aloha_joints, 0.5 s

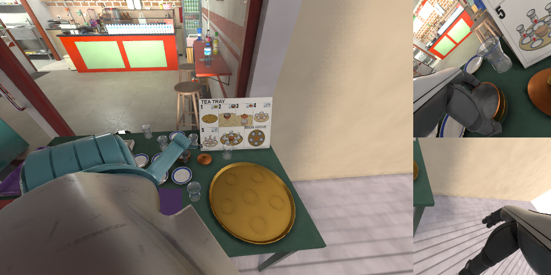R joints 4 31 -3 137 23 -95 24, 383 -277 211, 0 0 -100, 100 0 0, 96, tips 15 -12 123, 21 106 124, 4 106 125. L joints -4 23 27 90 -5 -70 53, 327 591 34, 0 0 -100, -29 -96 0, 73, tips 15 -3 125, 21 -91 126, 4 -91 125. Torso joints 429. Base. Head 52 42. Camera 84 66 673, 46 59 -67, 79 -62 0
[-0.063, 0.398, 0.464, 1.570, -0.095, -1.225, 0.918, 0.76, 0.015, -0.003, 0.125, 0.021, -0.091, 0.126, 0.004, -0.091, 0.125, 0.061, 0.549, -0.049, 2.391, 0.403, -1.656, 0.424, 1.00, 0.015, -0.012, 0.123, 0.021, 0.106, 0.124, 0.004, 0.106, 0.125, 0.429, 0.000, 0.000, 0.000, 0.908, 0.733]

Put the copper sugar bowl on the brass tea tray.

[-0.069, 0.413, 0.485, 1.661, -0.070, -1.316, 0.891, 0.60, 0.016, -0.016, 0.125, 0.021, -0.082, 0.125, 0.004, -0.086, 0.125, 0.061, 0.549, -0.049, 2.391, 0.403, -1.656, 0.424, 1.00, 0.015, -0.012, 0.123, 0.021, 0.106, 0.124, 0.004, 0.106, 0.125, 0.429, 0.000, 0.000, 0.000, 0.907, 0.733]
